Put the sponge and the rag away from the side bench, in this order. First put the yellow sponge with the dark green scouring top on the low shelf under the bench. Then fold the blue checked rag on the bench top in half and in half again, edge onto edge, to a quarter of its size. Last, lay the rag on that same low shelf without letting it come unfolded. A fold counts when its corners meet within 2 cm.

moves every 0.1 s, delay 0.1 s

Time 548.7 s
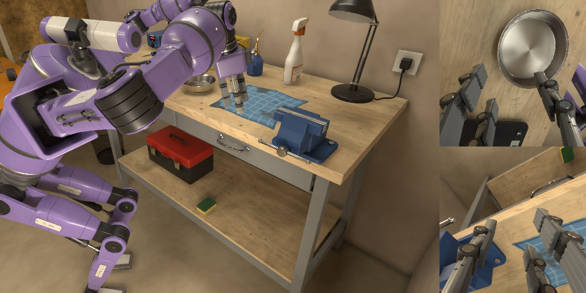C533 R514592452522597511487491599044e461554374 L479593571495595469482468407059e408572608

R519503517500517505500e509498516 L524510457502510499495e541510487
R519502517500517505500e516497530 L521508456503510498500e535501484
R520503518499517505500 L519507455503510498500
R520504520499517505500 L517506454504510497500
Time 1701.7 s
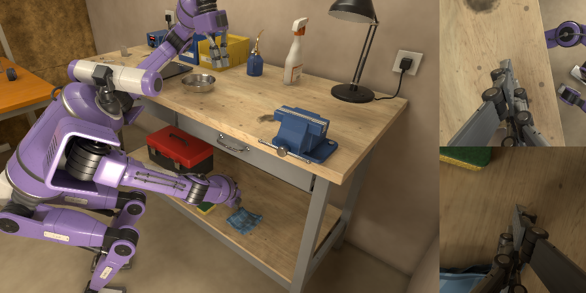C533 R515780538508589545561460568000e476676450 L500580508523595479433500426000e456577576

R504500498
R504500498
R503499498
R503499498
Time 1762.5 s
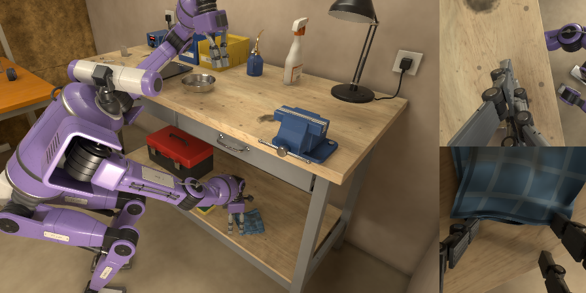C533 R518782507499600495510495401086e471682451 L500580508523595479433500426000e456578576

hold
hold
hold
hold
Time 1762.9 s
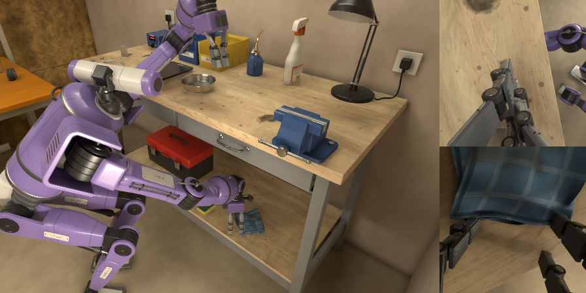C533 R518782507499600495510495401086e471682451 L500580508523595479433500426000e456578576

hold
hold
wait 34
R499503500
R499503501500500501503
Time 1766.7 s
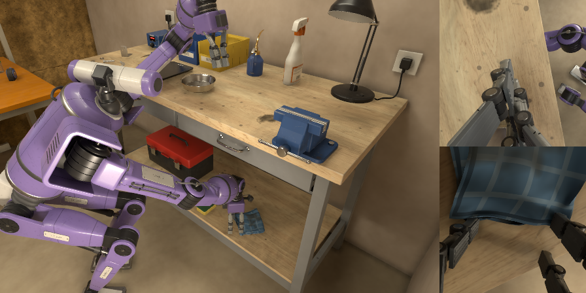C533 R518782506499600494510495401086e471682451 L500580508523595479433500426000e456578576

hold
R499503500500500500506
R499503500500499500500
R499503500
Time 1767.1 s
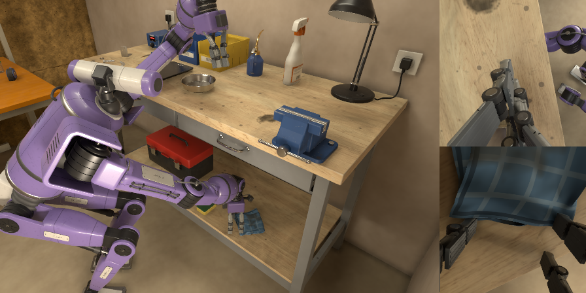C533 R518782507499600494510494401093e471682452 L500580508523595479433500426000e456578576

hold
R499502500501500501503
R499503500
R500503500500499500500
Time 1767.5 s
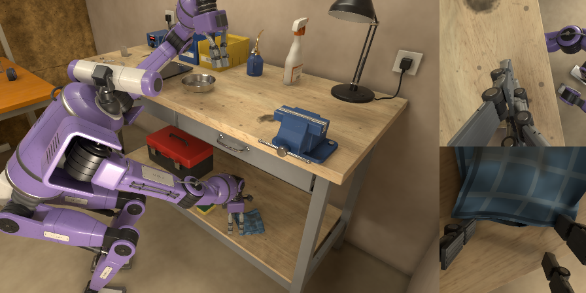C533 R517782507499600495511495401096e471682452 L500580508523595479433500426000e456578576

R499502501
hold
hold
hold
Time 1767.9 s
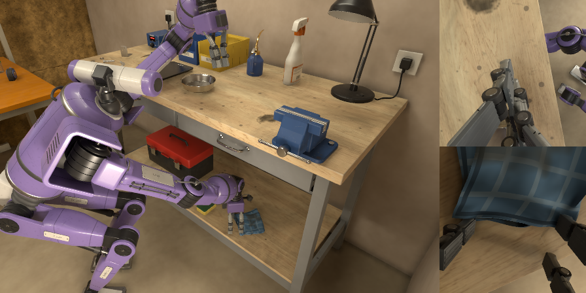C533 R517782508500600494512494401097e471682453 L500580508523595479433500426000e456578576

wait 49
R499503500501500501503
R499503501501499501500
hold
R499503501500499501506
R499503501
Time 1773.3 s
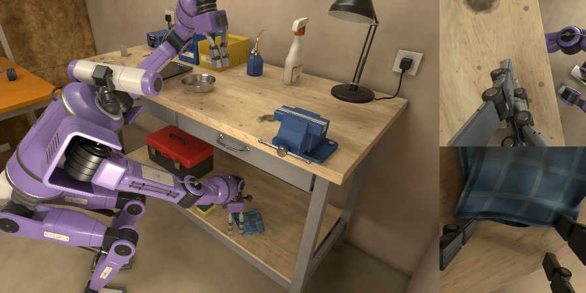C533 R517783508500600495513495401099e470682453 L500580508523595479433500426000e456578576

R499502501
R499502501501500500497
hold
R499503501501499501510
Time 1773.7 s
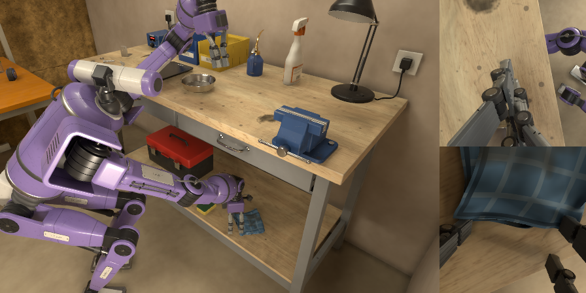C533 R517783508499600495513495401104e470682454 L500580508523595479433500426000e456578576

hold
R498504501501499500504
hold
hold
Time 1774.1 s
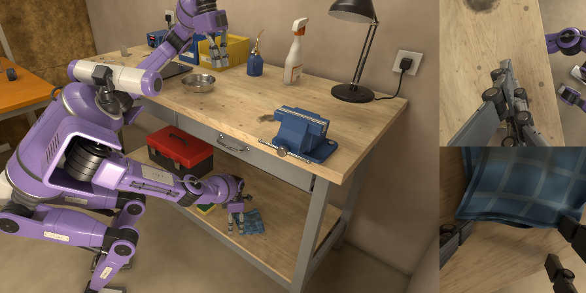C533 R517783508500600495514495401103e470682454 L500580508523595479433500426000e456578576

hold
R500500500500500501500
hold
R499502499500500501497
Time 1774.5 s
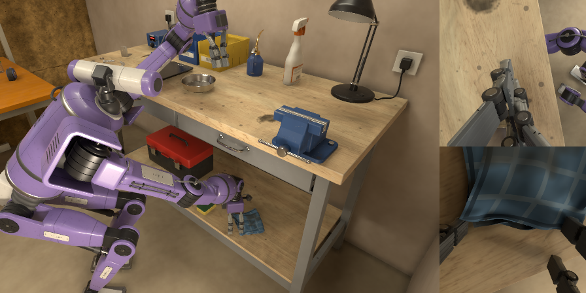C533 R517783509500600495515495401108e470682454 L500580508523595479433500426000e456578576

R499502499
hold
hold
hold
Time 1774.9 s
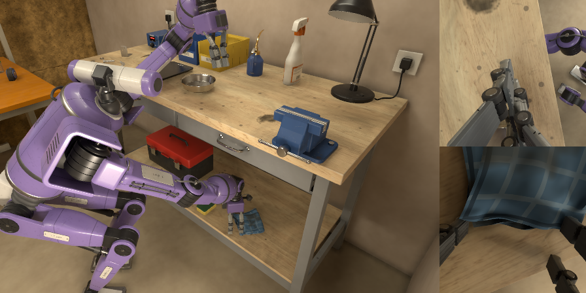C533 R517783509499600495515496401107e470682454 L500580508523595479433500426000e456578576

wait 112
R499501500
R499498499
R499493499
R498488500
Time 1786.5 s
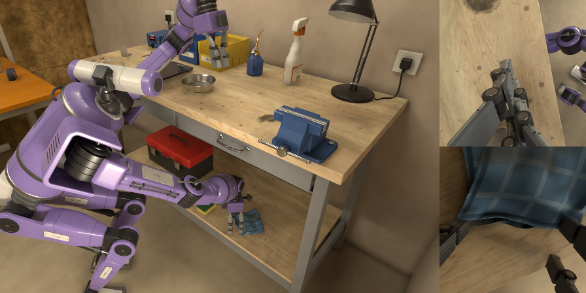C533 R517782508499600495515495401106e470682453 L500580508523595479433500426000e456578576

R496483500
R494480500501501500494
R492481499503506499495
R489484499506510498487
